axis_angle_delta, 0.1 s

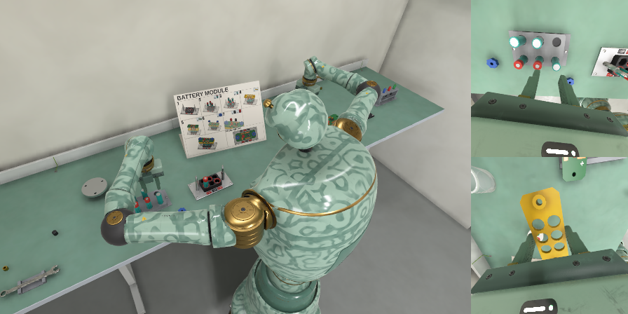R 419 -578 148, 0 0 -100, -100 4 0, 58. L 505 280 129, 0 0 -100, -42 -91 0, 38. Base. Camera -181 536 966, 49 -51 -71, -70 -71 2

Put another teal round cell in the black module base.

right position: 0.0 0.0 0.0; gripper: 4.7
left position: 0.9 2.7 -1.4; rotation: 0.02 0.04 -1.00 2.2
base: 0.0 0.0 0.0
